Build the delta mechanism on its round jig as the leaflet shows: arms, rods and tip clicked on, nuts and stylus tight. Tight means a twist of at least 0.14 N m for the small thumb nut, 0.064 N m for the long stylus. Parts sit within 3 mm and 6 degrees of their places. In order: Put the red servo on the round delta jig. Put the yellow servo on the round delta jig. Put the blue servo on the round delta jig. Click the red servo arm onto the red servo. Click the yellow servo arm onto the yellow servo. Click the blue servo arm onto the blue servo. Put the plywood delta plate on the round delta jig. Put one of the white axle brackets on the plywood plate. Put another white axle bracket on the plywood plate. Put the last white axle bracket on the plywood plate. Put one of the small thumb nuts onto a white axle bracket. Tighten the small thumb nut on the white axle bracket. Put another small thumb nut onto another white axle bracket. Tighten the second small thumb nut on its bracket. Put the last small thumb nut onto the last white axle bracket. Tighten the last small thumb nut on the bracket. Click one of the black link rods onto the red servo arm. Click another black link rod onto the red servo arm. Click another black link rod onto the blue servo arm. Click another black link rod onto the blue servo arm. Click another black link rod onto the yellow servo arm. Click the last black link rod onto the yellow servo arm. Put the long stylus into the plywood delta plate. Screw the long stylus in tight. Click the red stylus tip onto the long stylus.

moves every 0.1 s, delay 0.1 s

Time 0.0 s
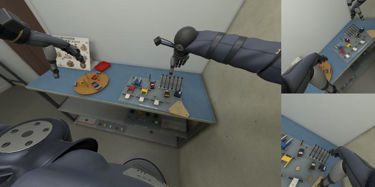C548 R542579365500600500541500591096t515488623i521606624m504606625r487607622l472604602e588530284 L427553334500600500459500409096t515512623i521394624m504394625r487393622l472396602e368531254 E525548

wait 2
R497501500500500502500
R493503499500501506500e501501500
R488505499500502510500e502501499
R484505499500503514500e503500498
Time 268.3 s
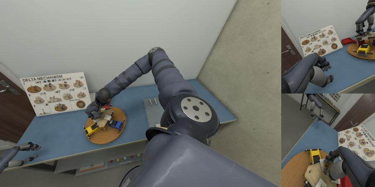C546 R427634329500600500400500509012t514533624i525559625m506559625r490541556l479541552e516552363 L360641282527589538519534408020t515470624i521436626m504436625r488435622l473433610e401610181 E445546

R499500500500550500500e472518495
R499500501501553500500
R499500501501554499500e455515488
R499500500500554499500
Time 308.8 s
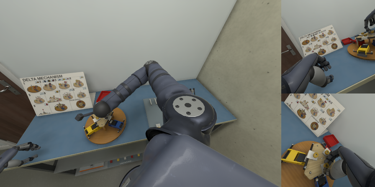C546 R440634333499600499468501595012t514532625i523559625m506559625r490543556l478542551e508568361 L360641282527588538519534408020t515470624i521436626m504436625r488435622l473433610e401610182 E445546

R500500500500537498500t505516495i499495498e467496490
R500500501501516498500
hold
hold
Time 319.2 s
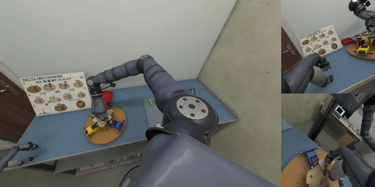C546 R440634332500600499526499403020t515529625i524564625m507564625r490540566l478539559e504560361 L361641282527588538519534408020t515470624i521436626m504436625r488435622l473433610e402611182 E445546

R501501500501503500500t500500499i500496500m500499500
R501501499501522500500i500495500
R501501500500542500500t501506499i499499500m500498499e536499507
R501501501500552500500t501513497i499499499m499495498r500501498l501500499 Le498498498
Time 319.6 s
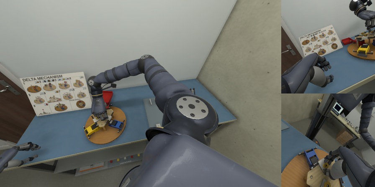C546 R441634332500600501513501401015t514530625i525560626m507561626r490540566l478539559e507560362 L361641282527588538519534408020t515470624i521436626m504436625r488435622l473433610e402611182 E445546

R501500501500553500500t502518495i498497498m499493497r500500497l501500497e544491505
R500500499500548501500i499494498m499492497
R500500499500542501500t503515496i499493498r500500497e528485501
R500500499500538500500r500500497l501500498
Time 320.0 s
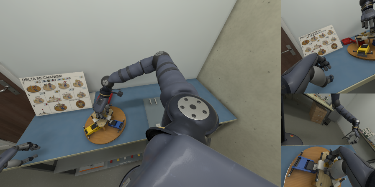C546 R440634332501600501442501419012t514534624i524561625m506560625r490540564l479539557e524557364 L360640282527589538519534408020t515470624i521436626m504436625r488435622l473433610e401610181 E445546

R500500500500532500500l501501498
R500500500500527501500t503515495r500500497l500500498e505487499
R500500500500525500500l500500498
R500500499500526500500
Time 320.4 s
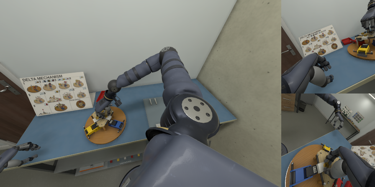C546 R441634333500600500410501456012t514534625i524561625m506560625r490540561l479540555e530551364 L360640282527588538519534408020t515470624i521436626m504436625r488435622l473433610e401610181 E445546

R500500499500528500500r500501497l500501498
R499500499500529500500
R499500500500530500500
R499500500500535500500r500501499l500501499e492514500
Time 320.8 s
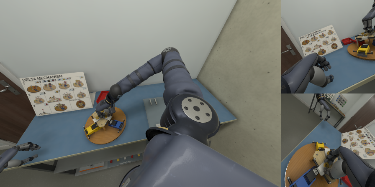C546 R441634332501600500400501495012t514534624i524560625m506560625r490541558l479541552e532553364 L360641282527589538519534408020t515470624i521436626m504436625r488435622l473433610e401610181 E445546

R499500500501543500500
R499500500501550500500e466515500
R499500501501553500500r499501499
R499500501501554499500
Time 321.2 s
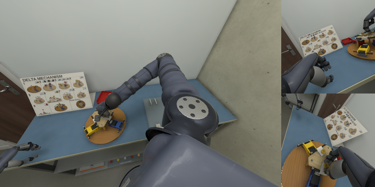C546 R441634332500600499415500553012t514534624i524561625m506560625r490541557l478542551e524560364 L360641282527589538519534408020t515470624i521436626m504436625r488435622l473433610e401610181 E445546

R499500501501554499500e447516491
R499500501501554499500
R499500501501554499500e454515485
R500500500500544499500e465505488
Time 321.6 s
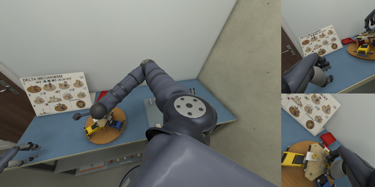C546 R440634332499600500479500598012t514533624i524560625m506560625r490542556l478542551e504567361 L361641282527588538519534408020t515470624i521436626m504436625r488435622l473433610e401610181 E445546

R500500500500523499500
R501500501500507498500
hold
hold
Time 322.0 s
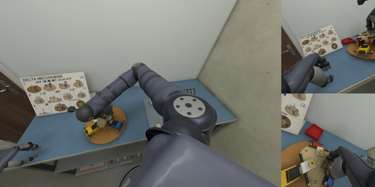C546 R440634332499600500519500598012t514533624i524560625m506560625r490542556l478542551e495569357 L361641282527588538519534408020t515470624i521436626m504436625r488435622l473433610e401610181 E445546

R500499500t503514496m500494497r500501500e497494500
R500498500500497500500t501506499i499497499m500497499e498489501
R500499501500478500500t500499500i500501500m500501500r500499500e509482506
R500499501500458500500t500498500i500502500m500502500r500499500
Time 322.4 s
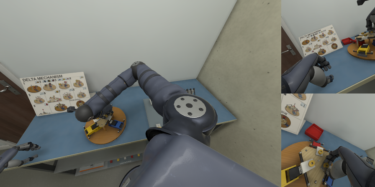C546 R441634332500600500517500599012t514533625i524560625m506560625r490543556l478542551e495566357 L361641282527588538519534408020t515470624i521436626m504436625r488435622l473433610e401610181 E445546

R501499500500449500500t500498500i500503500m500503500
R501499500500447500500t500498500i500504500m500504500
R501500500499446500500t500498499i500502500m500503500
R501500500499447500500e552487506
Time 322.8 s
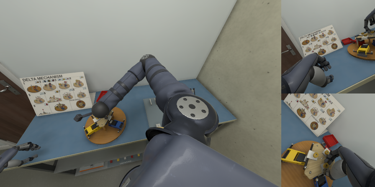C546 R440634332501600500450500587018t514530625i524563625m506563625r490542556l478542551e509559362 L361641282527588538519534408020t515470624i521436626m504436625r488435622l473433610e401610181 E445546

R501500500499448501500r500499502l500499502
R500500499499449501500r500499506l500499503e535484500 Le500500500
R500500500499456501500t501500500i500501500m501500500
R499499501499465501500l501499505
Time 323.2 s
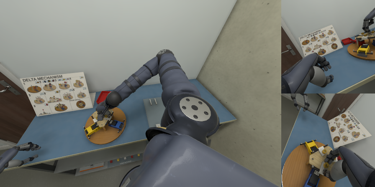C546 R441634332501600500403501526021t514528624i524564625m506565625r490541559l478541553e527554364 L360641282527588538519534408020t515470624i521436626m504436625r488435622l473433610e401610181 E445546

R500500500499469500500r500500502
R500500500499471500500r500500502l501499504e487473498
R499499501500476500500r500500502
R499499502501480501500r500500502e492492499
